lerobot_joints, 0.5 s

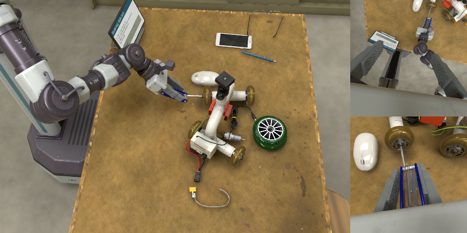R joints 38 40 -82 100 8 -67 -115, 569 -199 852, 71 -12 -69, 6 -97 22, 36. L joints 146 -15 -140 76 -30 66 -166, 510 -70 1290, 0 0 -100, 0 -100 0, 104. Torso joints 835. Camera 628 -891 1896, -6 50 -86, 100 8 -2
{"right_j1.pos": 38.4, "right_j2.pos": 39.6, "right_j3.pos": -81.5, "right_j4.pos": 100.4, "right_j5.pos": 8.1, "right_j6.pos": -66.7, "right_j7.pos": -115.4, "right_grip.pos": 35, "left_j1.pos": 145.8, "left_j2.pos": -14.8, "left_j3.pos": -139.7, "left_j4.pos": 76.1, "left_j5.pos": -29.8, "left_j6.pos": 65.7, "left_j7.pos": -166.4, "left_grip.pos": 100, "t1.pos": 835.1}

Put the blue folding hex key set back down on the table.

{"right_j1.pos": 38.5, "right_j2.pos": 36.1, "right_j3.pos": -106.4, "right_j4.pos": 91.1, "right_j5.pos": 59.5, "right_j6.pos": -49.3, "right_j7.pos": -137.2, "right_grip.pos": 0, "left_j1.pos": 145.7, "left_j2.pos": -14.8, "left_j3.pos": -139.7, "left_j4.pos": 76.2, "left_j5.pos": -29.8, "left_j6.pos": 65.6, "left_j7.pos": -166.4, "left_grip.pos": 100, "t1.pos": 835.9}
